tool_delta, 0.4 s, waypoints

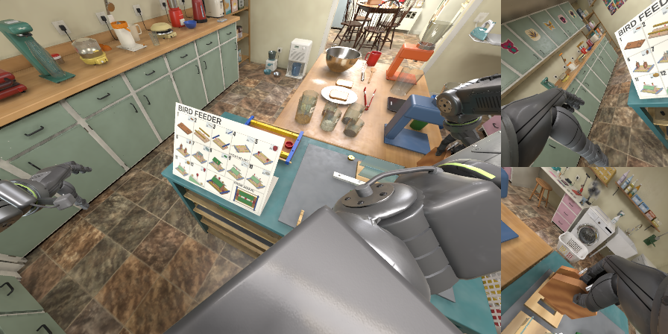R 629 402 365, 0 100 0, 90 0 -44, 7, tips 13 27 105, 20 46 106, 4 46 105, -9 36 47, -18 35 43. L -417 363 219, -9 97 24, 33 26 -91, 81, tips 13 10 103, 18 -89 104, 3 -90 105, -11 -90 102, -24 -88 86. Base. Head -35 52. Camera 599, 0 79 61, 100 0 0

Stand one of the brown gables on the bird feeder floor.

R501476479500500489493t503520493i498488495m500493497r500499500l500500500 L500500500500500500500 B500500500
